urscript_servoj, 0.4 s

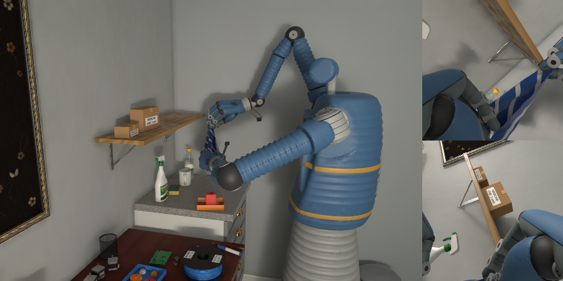R joints 160 7 -5 136 -35 50 -28, 666 -245 1290, 70 -10 -70, 52 74 42, 0, tips 27 66 199, 37 87 201, 7 81 200, -22 81 193. L joints 64 29 88 102 -20 12 -11, 617 -204 1110, -18 -96 -21, -98 19 0, 32, tips 26 -46 198, 37 -104 199, 7 -103 199, -22 -104 193. Torso joints 409. Camera 128 1709 1637, 26 -94 -21, -96 -27 0
servoj([2.7968, 0.1282, -0.0846, 2.3806, -0.6151, 0.8728, -0.4893]) # right
rq_move(255) # right
set_thumb([0.027, 0.066, 0.199]) # right
set_index([0.037, 0.087, 0.201]) # right
set_middle([0.007, 0.081, 0.200]) # right
set_ring([-0.022, 0.081, 0.193]) # right
servoj([1.1244, 0.5130, 1.5414, 1.7830, -0.3515, 0.2048, -0.1870]) # left
rq_move(202) # left
set_thumb([0.026, -0.046, 0.198]) # left
set_index([0.037, -0.104, 0.199]) # left
set_middle([0.007, -0.103, 0.199]) # left
set_ring([-0.022, -0.104, 0.193]) # left
set_torso([0.409])

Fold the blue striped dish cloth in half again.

servoj([2.7452, 0.1361, -0.1110, 2.4102, -0.5618, 1.0363, -0.5665]) # right
set_thumb([0.030, 0.095, 0.187]) # right
set_index([0.036, 0.067, 0.193]) # right
set_middle([0.008, 0.073, 0.195]) # right
set_thumb([0.026, -0.045, 0.198]) # left
set_middle([0.007, -0.104, 0.199]) # left
